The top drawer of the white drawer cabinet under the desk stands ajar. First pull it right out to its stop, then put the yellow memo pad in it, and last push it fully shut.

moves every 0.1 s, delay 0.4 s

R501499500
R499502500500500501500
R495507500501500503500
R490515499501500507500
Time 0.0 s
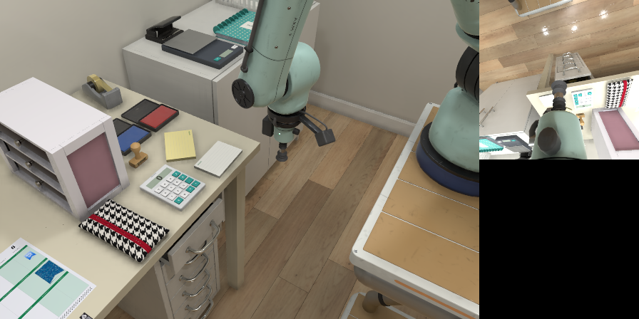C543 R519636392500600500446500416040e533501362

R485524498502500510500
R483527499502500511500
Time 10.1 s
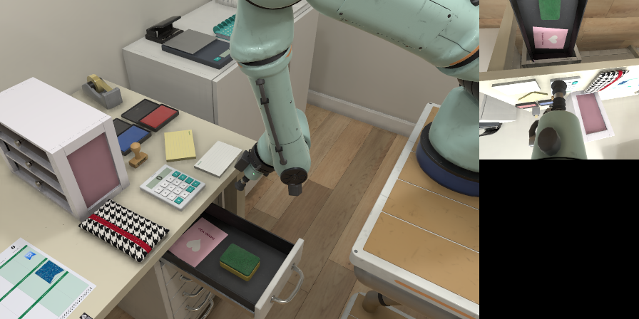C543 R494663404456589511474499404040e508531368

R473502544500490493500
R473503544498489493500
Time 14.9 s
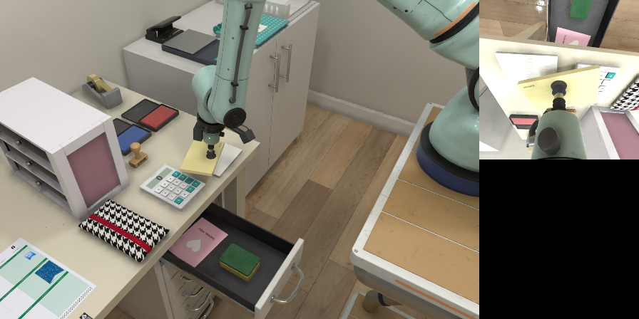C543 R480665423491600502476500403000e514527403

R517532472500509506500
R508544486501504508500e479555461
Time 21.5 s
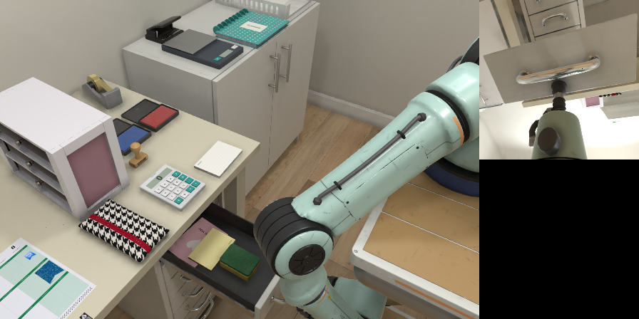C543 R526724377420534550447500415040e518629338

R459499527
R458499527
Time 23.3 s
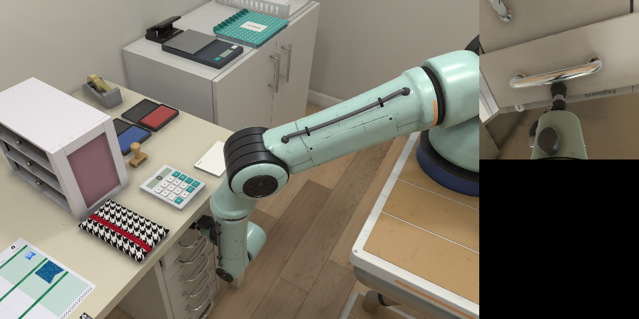C543 R461724418420534550447500415040e504618369

hold
R500498500
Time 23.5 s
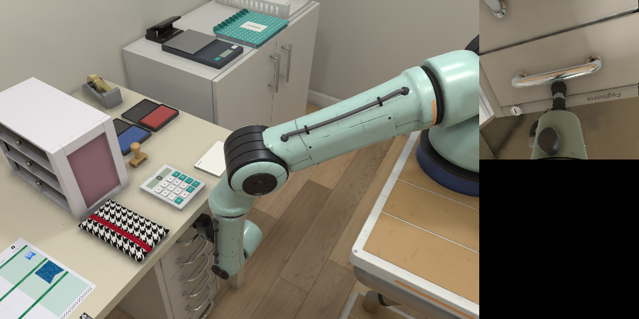C543 R459724419420534550447500415040e504618369

hold
R504497497
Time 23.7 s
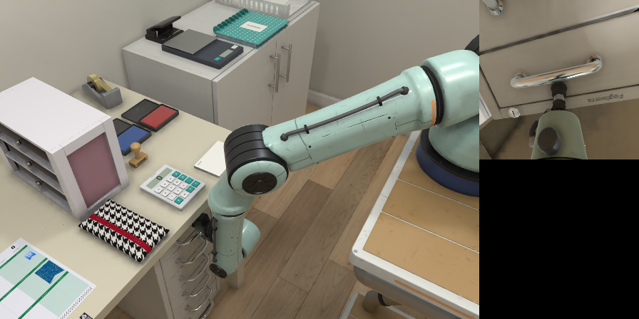C543 R458724420420534550447500415040e504618370

R509496494
R518494488
R527491483
R533489479
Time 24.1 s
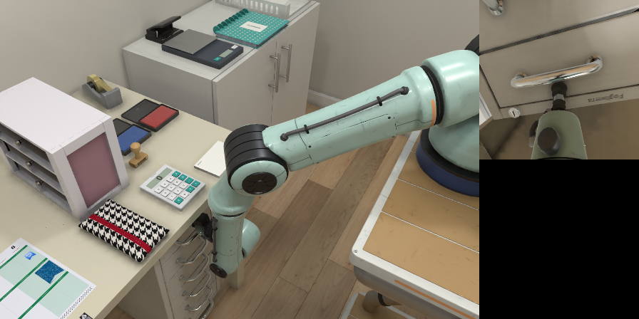C543 R459724420420534550447500415040e504618370

R536489476e500492477
R535489477e501494478
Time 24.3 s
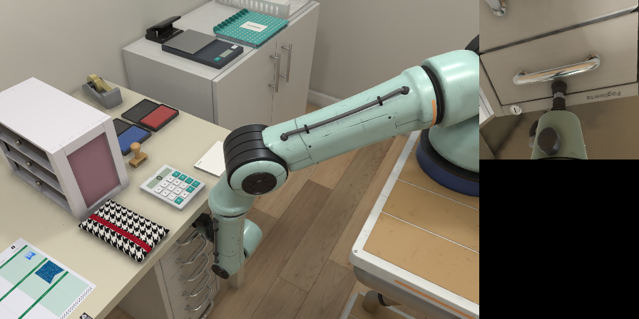C543 R461723418420534550447500415040e504616368

R529490481e501495483
R521493487
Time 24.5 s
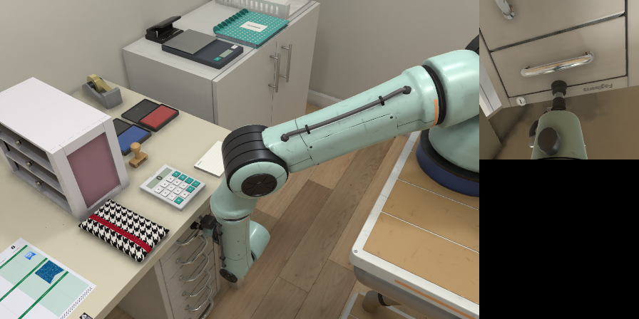C543 R466721415420534550447500415040e504615366

R513496492
R506497496
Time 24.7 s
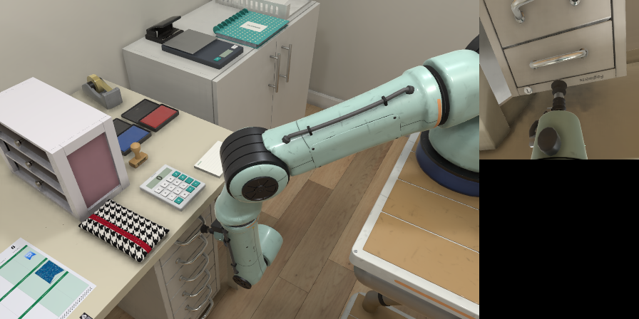C543 R476719408420534550447500415040e504613359

hold
hold
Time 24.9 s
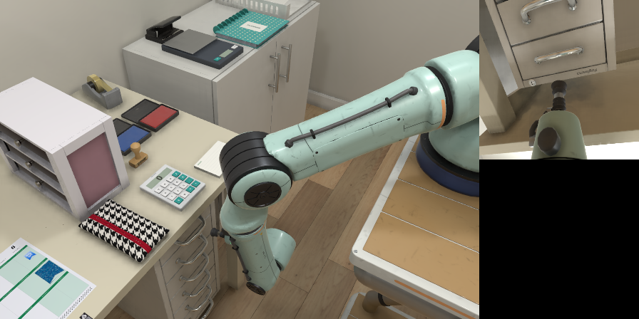C543 R482717405420534550447500415040e504612356

hold
hold
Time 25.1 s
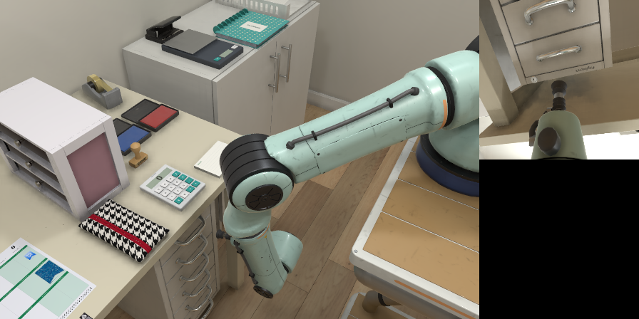C543 R484716403420534550447500415040e504612355

hold
hold
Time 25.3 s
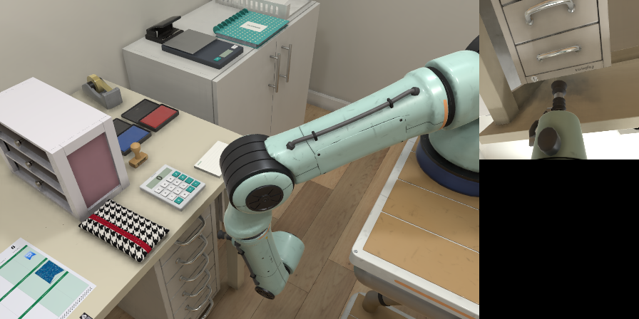C543 R484716403420534550447500415040e504612355

hold
R501499500
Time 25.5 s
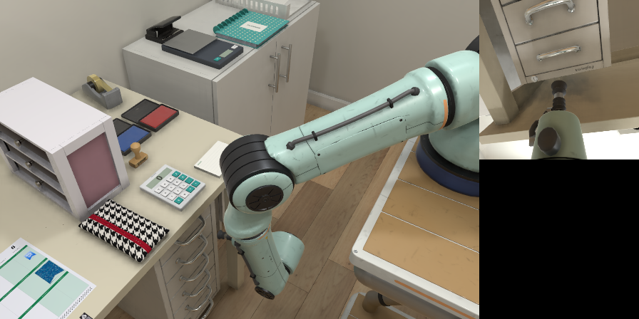C543 R484716403420534550447500415040e504612355

hold
hold
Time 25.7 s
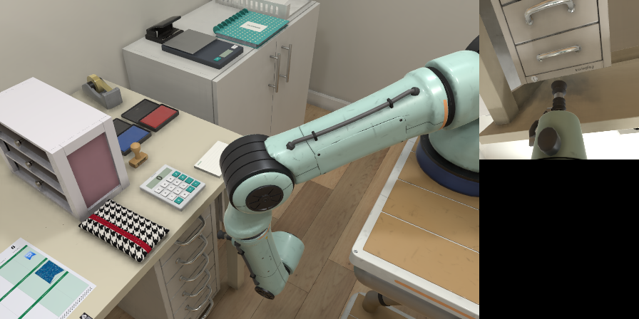C543 R484716403420534550447500415040e504612355

hold
hold
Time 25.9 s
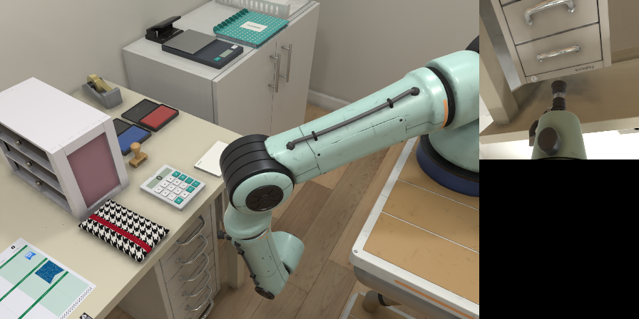C543 R484716403420534550447500415040e504612355

done
